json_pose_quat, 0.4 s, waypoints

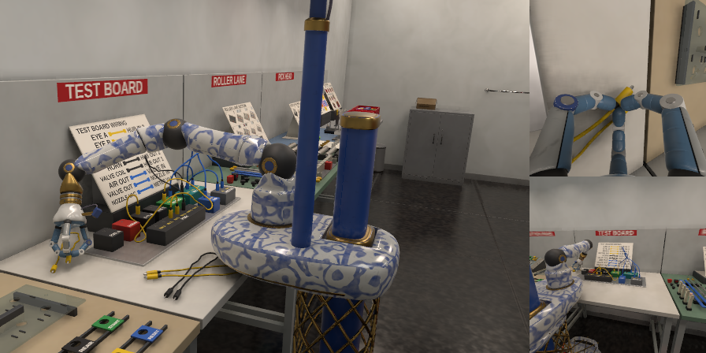R 571 273 31, -28 45 -85, 50 83 27, 7, tips 0 -12 132, 12 7 130, -7 6 133. Base. Camera -313 1241 597, 30 -92 -25, -94 -32 5
{"arm": {"position": [0.571, 0.273, 0.031], "rotation": [0.197, -0.226, -0.935, -0.191], "gripper": 0.007, "thumb": [0.000, -0.012, 0.132], "index": [0.012, 0.007, 0.130], "middle": [-0.007, 0.006, 0.133]}, "base": [0.000, 0.000, 0.000]}

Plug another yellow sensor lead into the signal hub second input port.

{"arm": {"position": [0.572, 0.273, 0.050], "rotation": [0.198, -0.225, -0.935, -0.191], "gripper": 0.000, "thumb": [0.000, -0.005, 0.128], "index": [0.007, 0.004, 0.127], "middle": [0.001, -0.001, 0.126]}}
